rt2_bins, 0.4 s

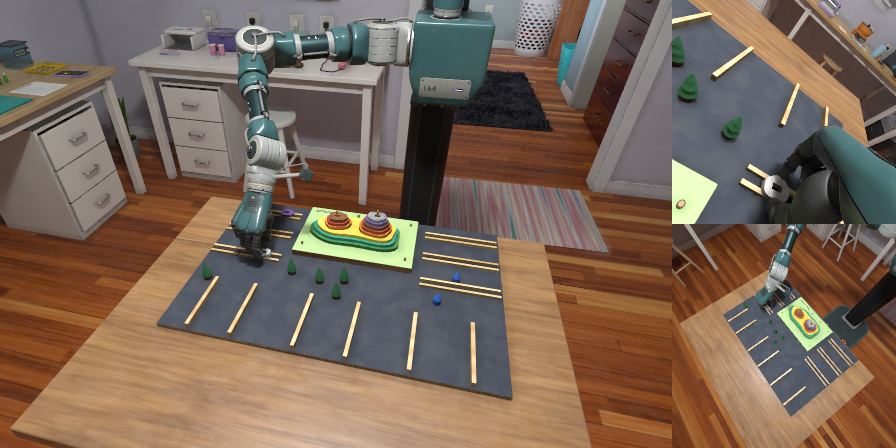R 590 -355 30, 0 0 -100, 100 -7 0, 12, tips 15 28 124, 15 64 125, 7 44 68, -10 40 60, -21 40 54. Camera 1282 -30 667, -78 -17 -60, -21 98 0

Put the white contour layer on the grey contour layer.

0 128 128 132 128 128 128 255 128 128 128 128 128 128 128 128 127 128 129 127 128 129 127
